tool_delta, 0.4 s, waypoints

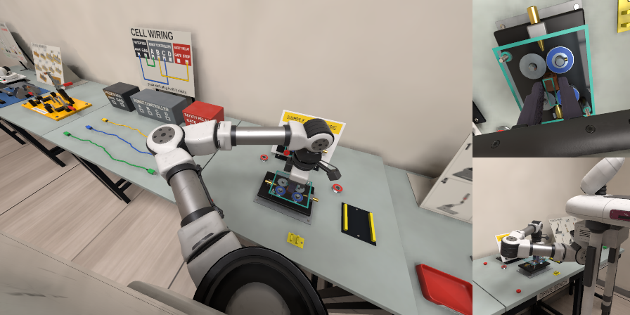R 196 467 310, 0 100 1, -43 0 -90, 22. Base. Camera 552, 0 72 69, 100 0 0

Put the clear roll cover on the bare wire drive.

R500499491500500500504 B500500500
